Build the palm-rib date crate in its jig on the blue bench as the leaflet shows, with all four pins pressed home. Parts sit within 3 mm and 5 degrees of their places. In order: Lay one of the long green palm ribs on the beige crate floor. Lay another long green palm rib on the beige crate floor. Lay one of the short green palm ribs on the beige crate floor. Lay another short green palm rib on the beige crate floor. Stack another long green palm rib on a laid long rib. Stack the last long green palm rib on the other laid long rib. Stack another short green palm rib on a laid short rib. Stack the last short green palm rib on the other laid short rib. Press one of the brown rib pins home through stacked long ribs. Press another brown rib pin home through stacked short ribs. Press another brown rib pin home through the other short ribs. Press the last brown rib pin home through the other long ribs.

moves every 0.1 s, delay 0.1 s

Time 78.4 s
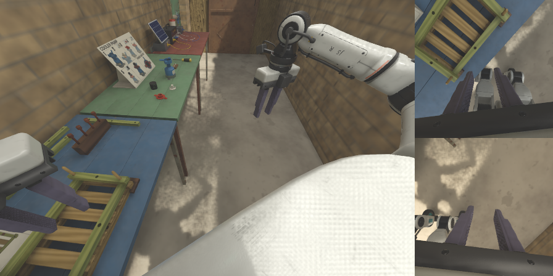C548 R554591360500600500592500538042e613542309 L433581268501600500573500568042e377523222

B500500431
B500500435
R499500500 B500500439
B500500444
B500500449
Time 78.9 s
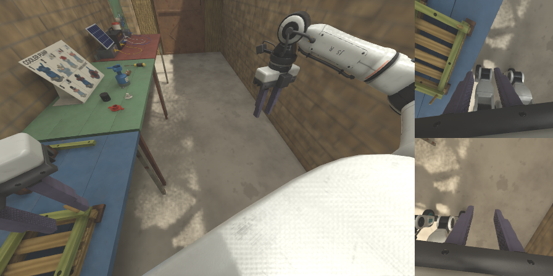C548 R554591360500600500592500538042e612542310 L433581268500600500573500568042e377523221

B500500455
B500500461
B500500467
R499500500 L499500499 B500500473
B500500480
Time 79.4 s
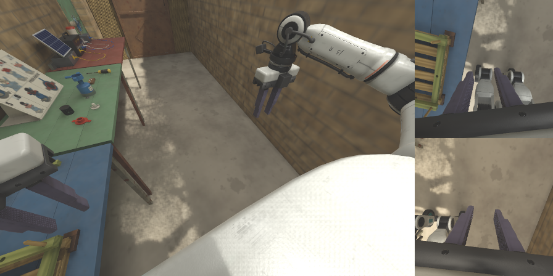C548 R554591360500600500592500538042e611542311 L433581268500600500573500568042e377523220

B500500486
R499500501 B500500493
B502500498
B510500500
B521500500
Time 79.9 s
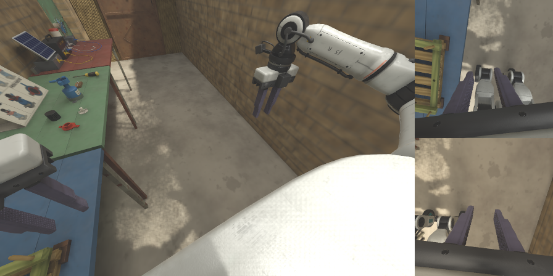C548 R553591360500600500592500538042e609542314 L433581268500600500573500568042e376523219

B532500500
B541500500
B549500500
B555500499
B560500499
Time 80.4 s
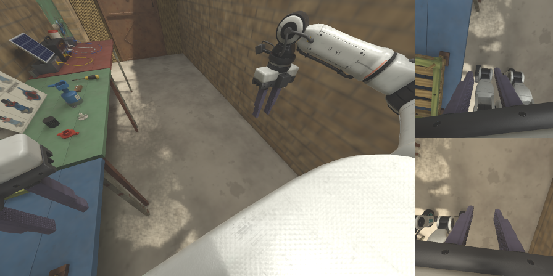C548 R553591360500600500592500538042e608542316 L433581268500600500573500568042e375523222

B564500500
B566500500
B565500500
B562500500
B559500500
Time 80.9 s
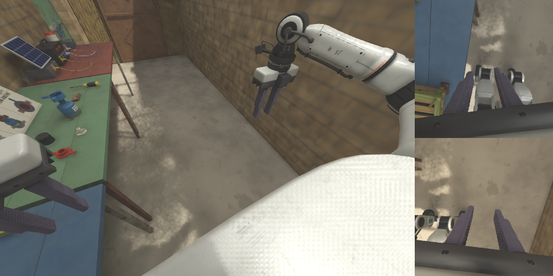C548 R553591360500600500592500538042e609542312 L433581268501600500573500568042e377523218

B553500500
B546500500
B538500500
B528500499
B518500499
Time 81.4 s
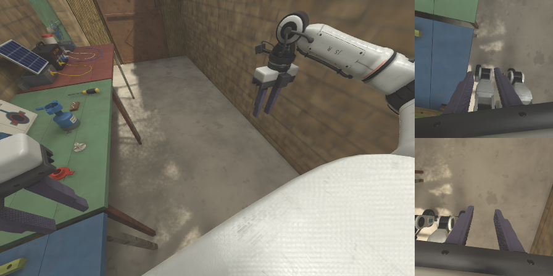C548 R553591360500600500592500538042e609542313 L433581268501600500573500568042e377523219

hold
B501500503
B499500507
B500500512
B501500517
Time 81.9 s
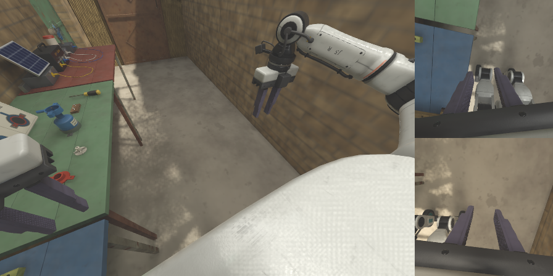C548 R553591360500600500592500538042e609542313 L433581268500600500573500568042e377523218

B501500522
R499500500 B500500527
B500500532
L499500499 B500500536
B500500540
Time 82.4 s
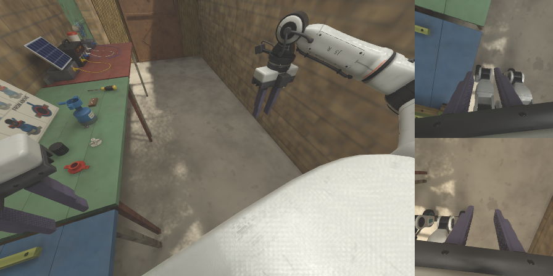C548 R553591360500600500592500538042e608542314 L433581268500600500573500568042e377523216

B500500545
B500500550
R499500500 B500500554
B500500557
B500500561
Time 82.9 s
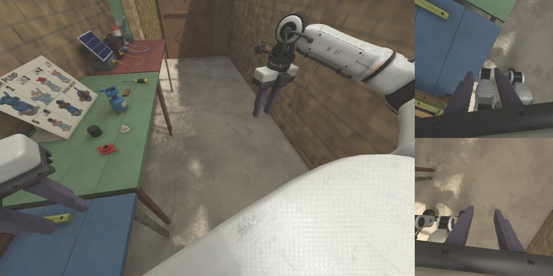C548 R553591360500600500592500538042e609542313 L433581268501600500573500568042e377523218

B500500565
B500500568
B500500570
B500500573
B500500576
